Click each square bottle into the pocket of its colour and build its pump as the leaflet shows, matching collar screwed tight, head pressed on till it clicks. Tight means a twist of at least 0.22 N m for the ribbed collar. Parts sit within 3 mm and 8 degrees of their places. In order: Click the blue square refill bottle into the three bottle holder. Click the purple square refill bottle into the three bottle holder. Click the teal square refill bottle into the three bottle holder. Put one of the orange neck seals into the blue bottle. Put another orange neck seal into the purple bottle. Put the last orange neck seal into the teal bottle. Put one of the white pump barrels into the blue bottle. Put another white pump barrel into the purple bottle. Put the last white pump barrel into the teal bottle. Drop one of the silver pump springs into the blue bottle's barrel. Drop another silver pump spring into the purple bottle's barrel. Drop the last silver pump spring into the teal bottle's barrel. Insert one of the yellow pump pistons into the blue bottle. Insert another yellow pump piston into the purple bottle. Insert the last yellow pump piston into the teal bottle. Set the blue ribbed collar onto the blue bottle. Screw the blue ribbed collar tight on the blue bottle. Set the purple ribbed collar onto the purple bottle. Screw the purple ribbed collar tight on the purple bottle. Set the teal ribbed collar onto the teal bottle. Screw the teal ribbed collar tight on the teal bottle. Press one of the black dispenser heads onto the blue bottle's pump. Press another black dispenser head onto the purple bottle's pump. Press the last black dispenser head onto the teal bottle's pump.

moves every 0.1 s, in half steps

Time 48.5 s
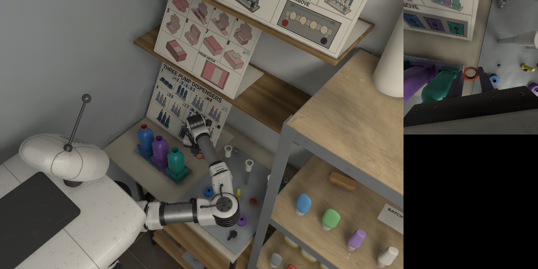C551 R491825486505600508595498468033e515771395

R429436540498498501500
R426440539496496502500
R419446534496494502500
R412450531495492503500
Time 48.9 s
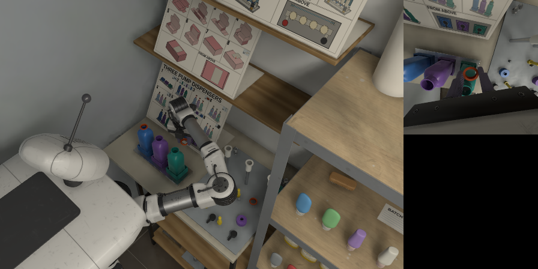C551 R475812494504600506596498471033e512763410

R408458526493490504500
R406470523493490504500
R414492516493492504500
R429512511495492503500
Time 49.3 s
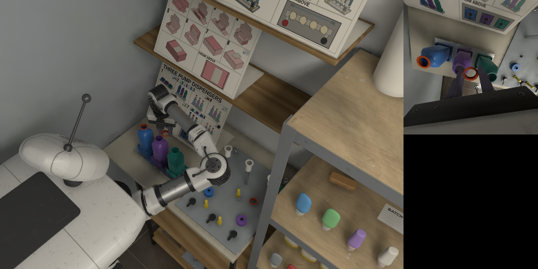C551 R456805499502600501597498477033e507758425

R456526506497494504500
R481530503
R496520500
R498508501500500500500
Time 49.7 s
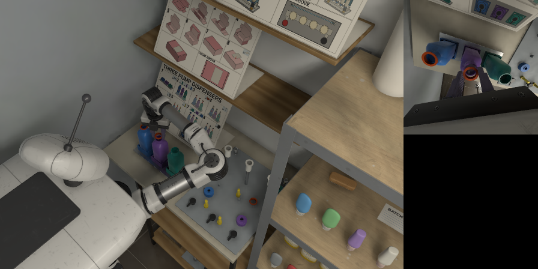C551 R450811500501600499598499480033e506760429

hold
hold
R503502501
R503506501
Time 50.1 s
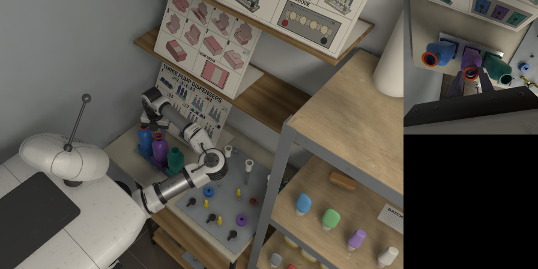C551 R450811500501600499598499480033e506760430

R502508499
R500510500
R500510500
R500508500
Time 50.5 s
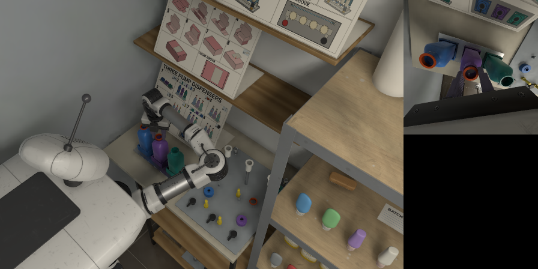C551 R450813500501600500598499480033e506761430

R500506500
hold
hold
R500500500499500498514
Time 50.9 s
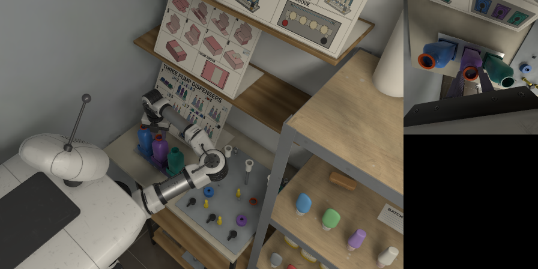C551 R450814500501600499598499480033e506761430

R500500500499500498513
hold
hold
hold
hold
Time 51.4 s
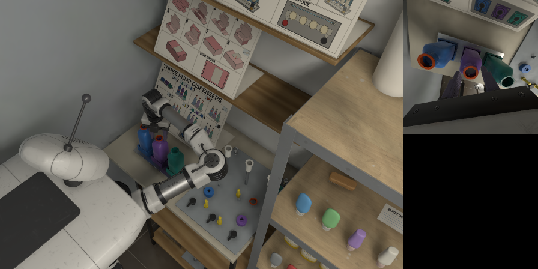C551 R450814500502600499598498480046e506761430

R504480498
R511462495
R531456482502504499500
R554462469504510498500
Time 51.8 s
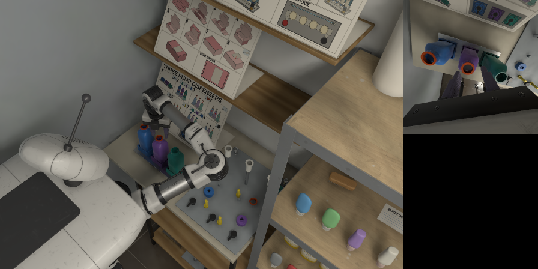C551 R453807498502600500598498479046e507759427

R576478455504512500500
R588496447504512500504
R592512447504514500500
R591520445505514497500
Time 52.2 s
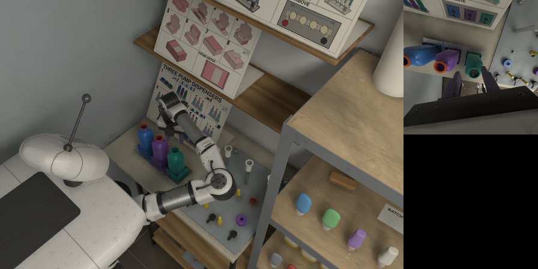C551 R471806488502600503595499470046e512761408

R591524445505514497500
R589526446504514498500
R590530448504514498500
R588532449505514497500
